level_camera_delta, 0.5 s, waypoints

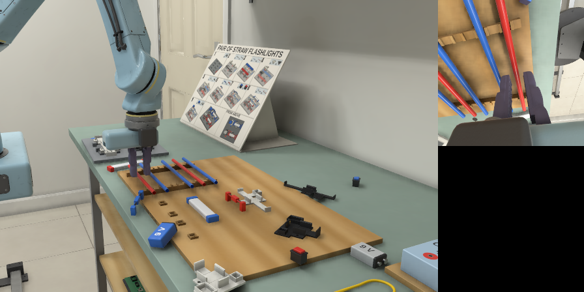R -154 292 865, -1 100 -1, -89 -1 -45, 16. Base. Camera 333, 0 27 96, 100 0 0

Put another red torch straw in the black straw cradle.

R497507499500500500500
